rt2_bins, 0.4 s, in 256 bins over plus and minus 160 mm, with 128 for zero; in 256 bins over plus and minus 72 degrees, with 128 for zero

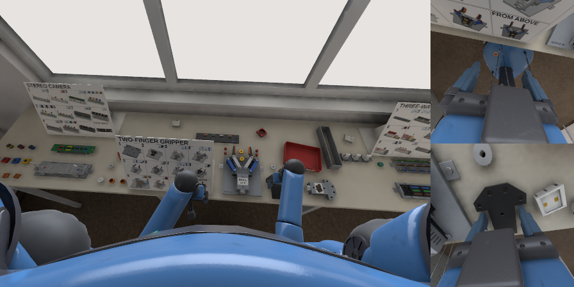R 379 -303 16, 0 0 -100, -4 -100 0, 70. L 283 98 112, 0 0 -100, -4 -100 0, 94. Base. Camera 98 2 886, 51 1 -86, 2 -100 0

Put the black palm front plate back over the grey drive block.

0 128 128 127 128 128 128 128 128 128 128 128 128 128 0 128 128 128
